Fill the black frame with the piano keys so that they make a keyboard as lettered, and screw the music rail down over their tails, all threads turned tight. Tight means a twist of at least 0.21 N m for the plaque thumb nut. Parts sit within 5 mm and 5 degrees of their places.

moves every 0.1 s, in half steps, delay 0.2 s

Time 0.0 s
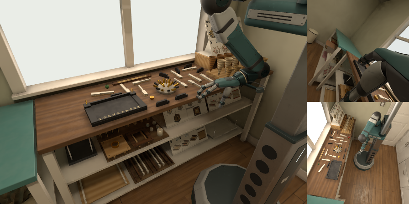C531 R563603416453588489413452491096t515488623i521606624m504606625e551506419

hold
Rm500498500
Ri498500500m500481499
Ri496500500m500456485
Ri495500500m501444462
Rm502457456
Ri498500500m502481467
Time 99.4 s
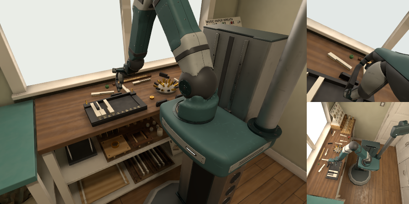C531 R447613469467594503464484592045t515506624i515588625m507545563e503491411

R440520429499480502500
R460534451499488502500
R478542475499494502500
R490528489
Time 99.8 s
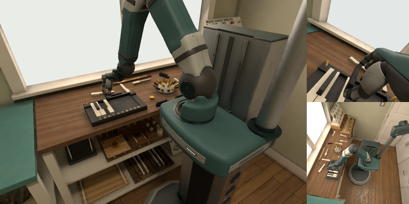C531 R434616453467594498451484586045t515506624i515588625m507545563e495493408

hold
hold
hold
R500524500
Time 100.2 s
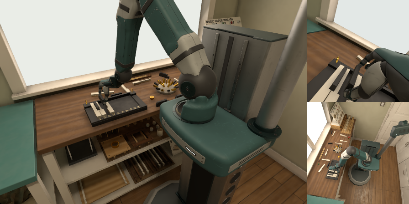C531 R433621451466594497450484585045t515506624i515588625m507545563e493495409

R500546500
R499542502
R501524503
R501514503
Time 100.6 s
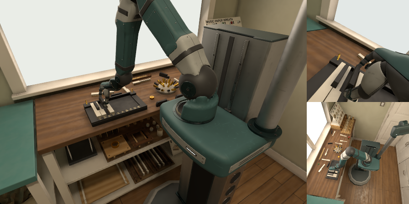C531 R433627451466594497450484585045t515506624i515588625m507545563e489500413

R499512502
R499508502
R499502502t500507500i500494500
Rt500502500i500498500
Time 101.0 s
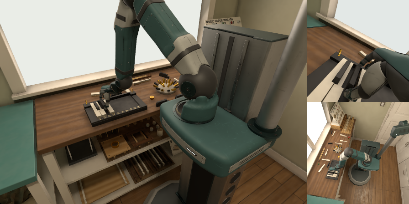C531 R432631452466594497450484585045t515506624i515588625m507545563e487502414

Rt500499500i500501500
Rt500497500i500504500
Rt500496500i500506500
hold
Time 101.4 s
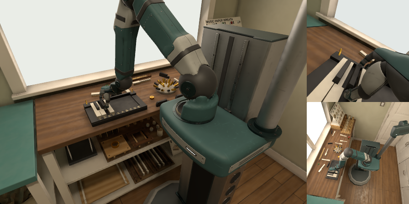C531 R432631452466594497450484585047t515504624i515588625m507545563e487503414

Ri500502500m500500502
Rm500499506
R500496500t500499500m500498507
R502478501m500499507
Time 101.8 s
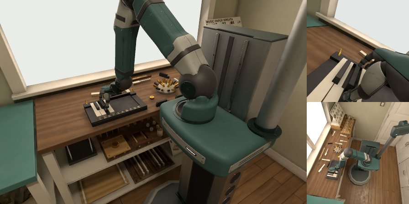C531 R432631452466594498450484585053t515501624i515594625m507545564e487503414

R505462508501500498500m500500506
R518466535502504494500
R534480566499510490500
R543490586497512486500
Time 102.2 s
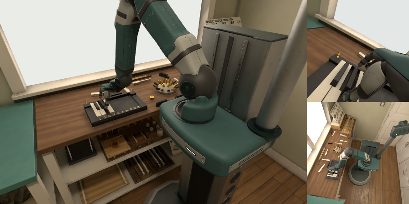C531 R433625454467594498450484585053t515501624i515593625m507543572e491498413

R547496594498512485500m500500501
R549498595498512485500
R551498596497510486500
R551500596497510486500
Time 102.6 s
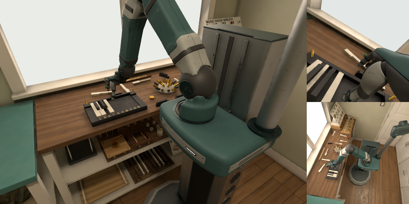C531 R442624472477597499456490589053t515501624i515593625m507544574e498498419

R552500594497508486500
R550500593496508488500
R547506586496508488500
R536522563496504491500
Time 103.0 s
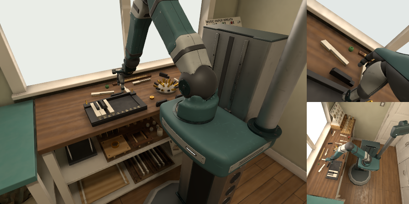C531 R453624492487599497462498592053t515501624i515593625m506544574e502502426

R521534534
R510524514
R506508506
hold
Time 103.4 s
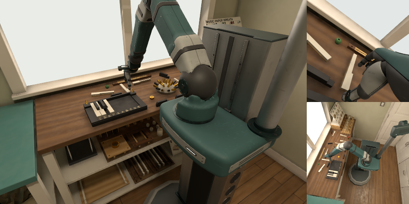C531 R459629503492600495464502593053t515501624i515593625m506544574e503507432

R500500500500500500500
hold
R501504498t500505500i500495500
R501520498i500495501m500500499
R500538500t500504500i500496500m499500500
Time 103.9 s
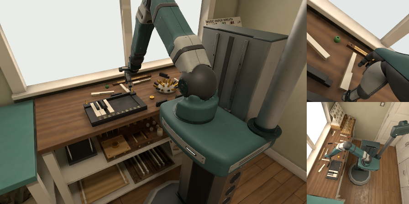C531 R459629504492600495464502593053t515501624i515593625m506544574e503508433

R499542502t500504500i501496500
R499532502t500505500i500498499
R498516499i500496500
R498506496t500503500i500497500m501500500
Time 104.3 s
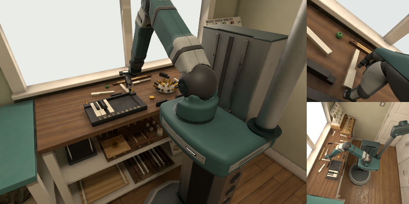C531 R459637504492600495464502593044t515506624i515587625m506544574e501513436

R498500496t500507500i500492500m501500498
Rt500502500i500497500m501500500
Rt500499500i500501500
Rt500503500i500495500m500500501
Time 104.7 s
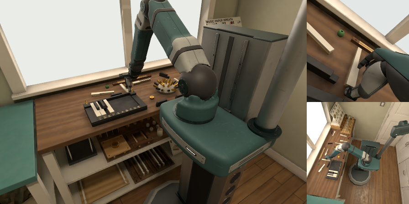C531 R459638503492600495464502593035t515512624i515581625m506544573e501513436

Ri500495500
hold
Rt500501500i500499500
Rt500506500i500494500m500500499
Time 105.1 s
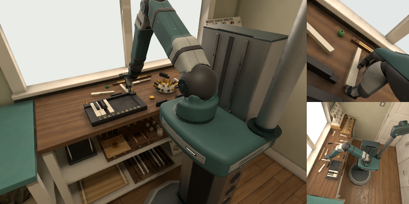C531 R459638503492600495464502593033t515513624i515579625m507544574e501513436

Rt501510499i501490499m500500497
Rt501512499i501488499
Rt501513498i502487498m500500497
R500496500i501487498m500500497
R500480500m500500497
R500458500m500500497
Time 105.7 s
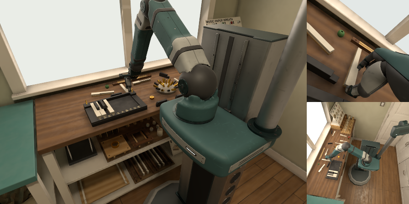C531 R459638503492600495464502593031t515515624i515577626m507544570e501513436

R503434492
R506418480499500502500m500500497
R512420458
R519430436499500502500
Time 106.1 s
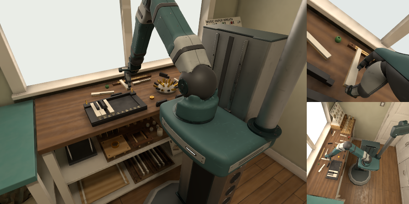C531 R459625501491599495464502593031t515515624i515577625m507544567e504504429

R523446422499500502500m500500497
R527462413
R525476407499498502500
R525484404499498502500t500513499m500501499
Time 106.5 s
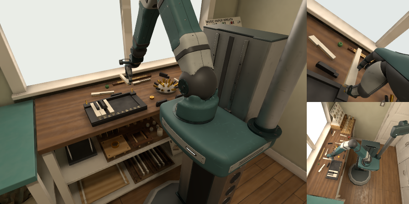C531 R465612485490599495464501593031t515515624i515577625m507544564e510490416

R526490406496498502500
R526496410
R521500426497498501500
R515500443499498502500
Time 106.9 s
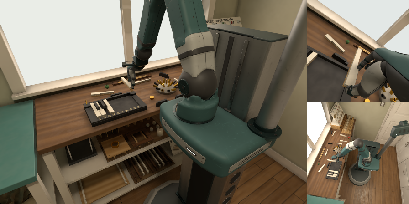C531 R471610465488599494463501593031t515515625i515577625m507545563e516483404

R508500469
hold
R498502499498498499500
hold
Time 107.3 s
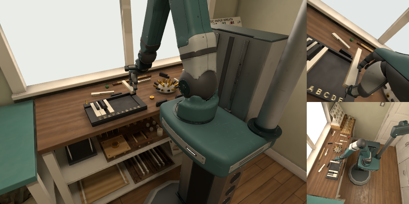C531 R473610458487599494462501593031t515515625i515577625m507545563e518481400

R498500499
hold
hold
B504500500
B517500499
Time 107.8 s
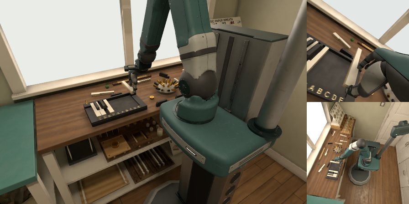C531 R473610458488599493462502592031t515515625i515577625m507545563e517481400

B532500498
B543500498
B546500498
B541500498
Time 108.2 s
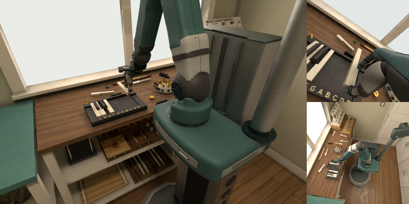C531 R462610451488599493462502592031t515515625i515577625m507545563e507481394

B528500498
B512500499
hold
R503498502
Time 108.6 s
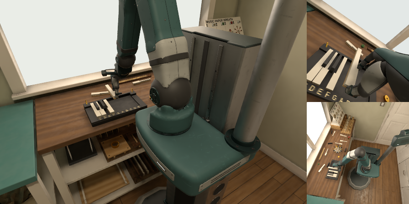C531 R452610445488599493462502593031t515515625i515577625m507545563e496481387

hold
hold
hold
R500504500
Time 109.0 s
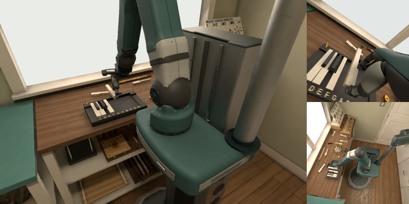C531 R452610446488599493462502593031t515515625i515577625m507545563e497481387

R497528498
R495552497500498500500
R497558498
R498552499
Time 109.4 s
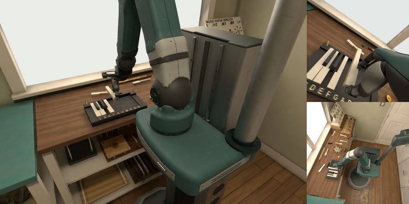C531 R452616445488599493462502592031t515515625i515577625m507545563e493484392

R501530498
R500510500
hold
hold
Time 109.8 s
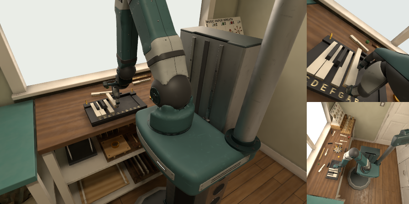C531 R452623445488599493462502592031t515515625i515577625m507545563e489488399

R500522500
R500542500
R498534503
R497516505502500501500
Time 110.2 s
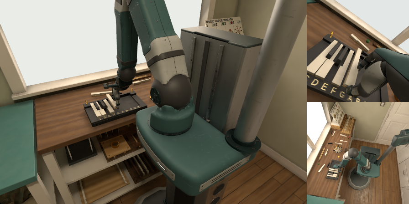C531 R452628445488599493462502592031t515515625i515577625m507545563e486491402

R499512502
R500518500
R492514495499500502500
R485504490498500503500
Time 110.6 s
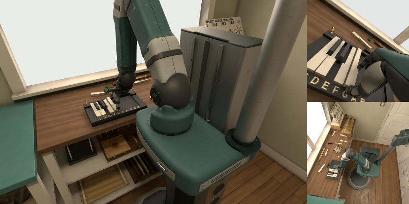C531 R451631446487599494462501592031t515515625i515577625m507545563e484494406

R485502490
R488502493499500502500
R490502494499500502500
R492502495499500502500
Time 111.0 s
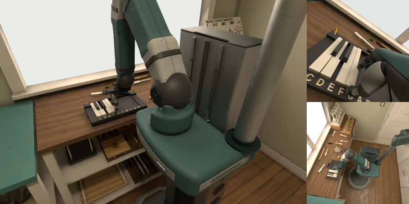C531 R448632444486599492461502592031t514515625i515577625m507545563e483495405

R492502495
R494504494499500502500t501510499i501491499
R496504495t500503500i500497500
Rt501499500i500501500
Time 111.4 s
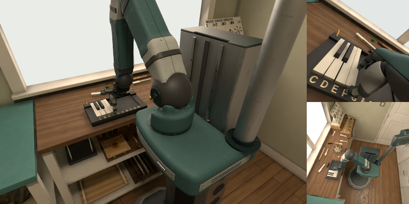C531 R447632443485598491461502592031t513515624i515577625m507545563e482495405

Rt501496500i500503500
Rt501494500i500504500
Rt502493500i501506500m500499505
Rt503493500m500499506
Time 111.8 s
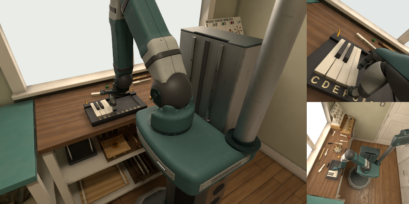C531 R446632443485598491461502592034t513513624i514581626m507545563e482495405

Rt503493500m500501507
R500498500i500501500m500500506
R500480500m500500505
R496460502t500494500i500507500m500499504
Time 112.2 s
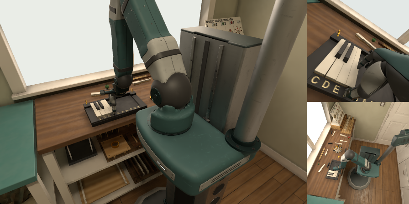C531 R446632443485598491461502592043t516506624i515585626m507544570e482495405

R475456522502492497500t499490500i500513500
R446466544503484492500t499492500i500511500
R426484562503480488500
R420494568501476487500
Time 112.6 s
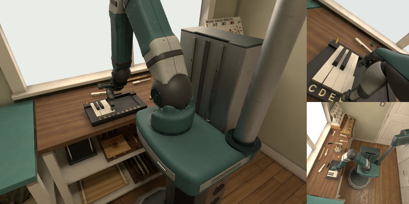C531 R441624448488599492456502590058t515497624i515597626m507543574e484491400

R417498568503476488500
R417498568505478489500
R417500568503478488500
R417500568503478488500
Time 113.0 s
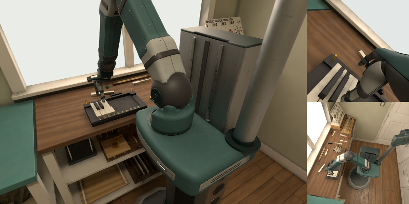C531 R423623463500600492442506581059t515496624i515598626m507543574e476498406

R415500567505478489500
R417500568505478489500
R418500567505478489500
R422500564504480490500
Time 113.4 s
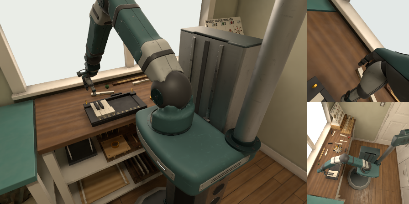C531 R406623478511599495429511570059t515496624i515598626m507543574e468511413

R435500554504484493500
R451498540505486496500
R473498521
hold
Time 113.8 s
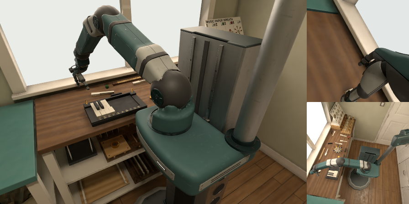C531 R392623490518598499422515560059t515496624i515598626m507543574e460526418

R500500500500500500500
R500498500500500500500
hold
hold
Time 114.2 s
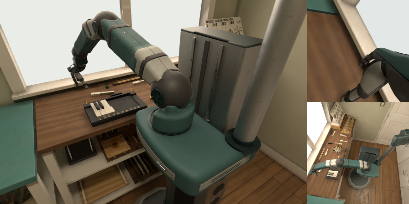C531 R391623490518598499421515560059t515496624i515598626m507543574e460528419

hold
B498500500
B493500500
R502500501 B486500500
B479500500
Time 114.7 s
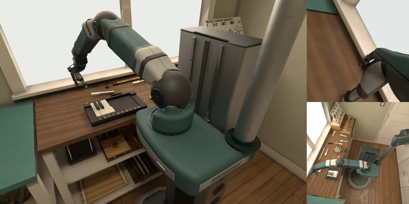C531 R391623491518598499421515560059t515496624i515598626m507543574e461528419

B471500499
B464500499
B458500500
B452500500
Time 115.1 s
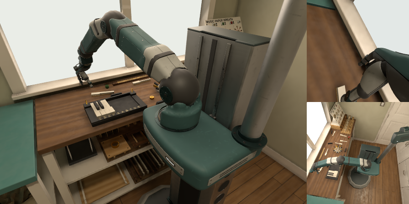C531 R400623496518598500421515560059t515496624i515598626m507543574e471528426

B446500499
B441500499
B438500499
B434500499
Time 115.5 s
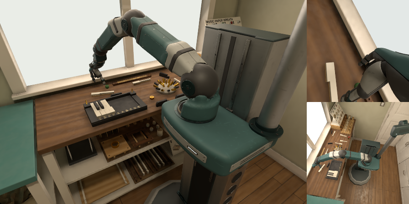C531 R419623508518598499421515560059t515496624i515598626m507543574e491528438

B432500499
B430500499
B429500499
B429500499
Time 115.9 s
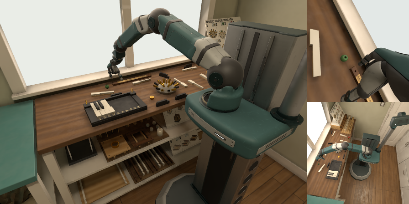C531 R444623523518598499421515560059t515496624i515598626m507543574e517528453

B430500499
B431500499
B433500499
B436500499
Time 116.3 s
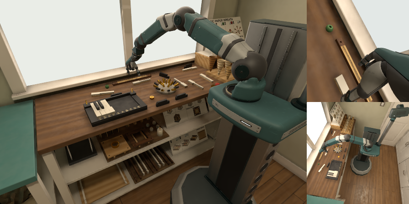C531 R471623539518598499422515560059t515496624i515598626m507543574e544528469

B440500499
B445500499
B449500500
B455500500
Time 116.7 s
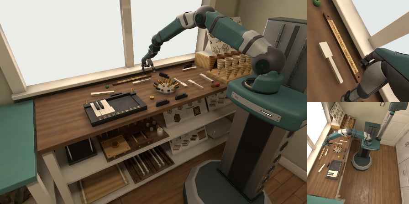C531 R495623554518598499422515561059t515496624i515598626m507543574e567528482

B462500500
B469500499
B475500499
B482500500
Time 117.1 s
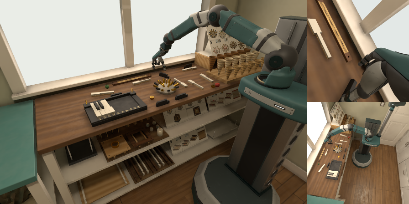C531 R512623563518598499422515561059t515496624i515598626m507543574e582528491

B490500500
hold
hold
hold
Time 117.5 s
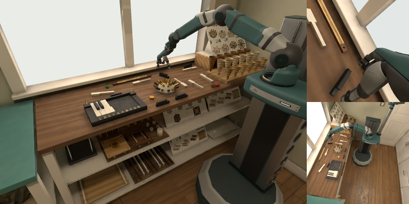C531 R518623567518598499422515561059t515496624i515598626m507543574e586528494

hold
R498530499500498500500
R497560498
R498564499500498500500
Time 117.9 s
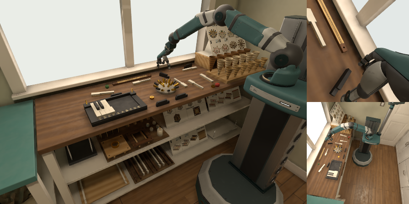C531 R517624567518598499422515561059t515496624i515598626m507543574e585529494

R500548500
R500526500
hold
hold
